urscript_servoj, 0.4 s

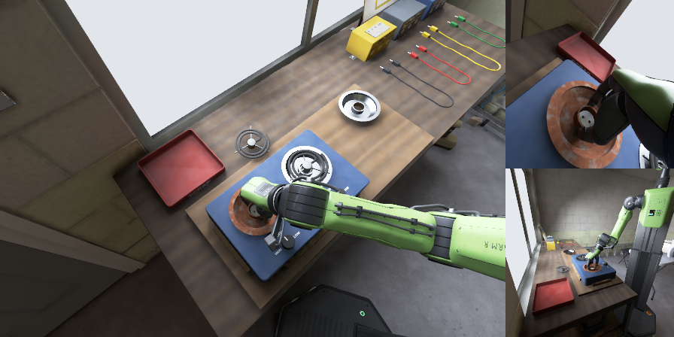R joints -8 21 120 -80 36, 428 -283 85, 0 0 -100, 89 -45 0, 21, tips 14 22 124, 17 71 125, 6 44 63, -10 42 56. Torso joints 806. Base. Camera 364 -80 696, 15 -45 -88, -96 -30 -2
servoj([-0.1401, 0.3620, 2.0895, -1.3945, 0.6246])
rq_move(200)
set_thumb([0.014, 0.022, 0.124])
set_index([0.017, 0.071, 0.125])
set_middle([0.006, 0.044, 0.063])
set_ring([-0.010, 0.042, 0.056])
set_torso([0.806])
set_base([0.000, 0.000, 0.0000])

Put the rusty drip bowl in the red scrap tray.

servoj([-0.1198, 0.3705, 2.1327, -1.4659, 0.6443])
rq_move(239)
set_thumb([0.019, 0.057, 0.111])
set_index([0.020, 0.037, 0.112])
set_middle([0.006, 0.045, 0.062])
set_ring([-0.010, 0.043, 0.056])
set_base([0.000, 0.000, -0.0005])
